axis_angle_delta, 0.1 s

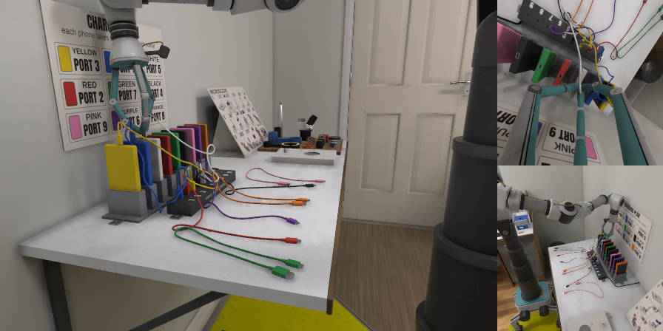R 685 -82 183, -15 8 -99, 3 100 8, 0, tips 0 -10 197, 4 3 199, -2 3 199. Base. Camera 214 562 286, 30 -92 -25, -95 -30 -2

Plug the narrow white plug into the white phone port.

position: -0.3 -0.3 -0.7; rotation: -0.09 -0.69 -0.72 4.1; gripper: 5.4; thumb: 0.0 2.9 -1.2; index: -3.9 -2.3 -2.5; middle: 3.9 -2.4 -2.6
base: 0.0 0.0 0.0
